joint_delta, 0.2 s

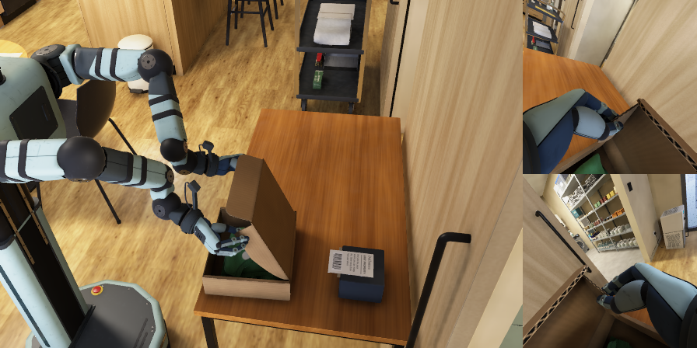R joints 100 -1 39 83 60 53 111, 657 -103 1018, 89 37 -26, 32 -93 -20, 1, tips 13 31 105, 17 44 106, 3 45 105, -11 44 102. L joints 98 4 44 85 69 58 115, 645 133 1019, 92 -30 -24, -26 -95 19, 1, tips 13 -30 104, 18 -42 105, 2 -45 106, -11 -45 102. Torso joints 830. Base. Camera 879 -841 1869, -17 74 -65, 98 19 -4

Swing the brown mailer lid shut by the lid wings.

R470494496496508556533499t501515495i499491497m501492496r501495497 L470491497491514548534499t504485495i499505498m502510496r500502499
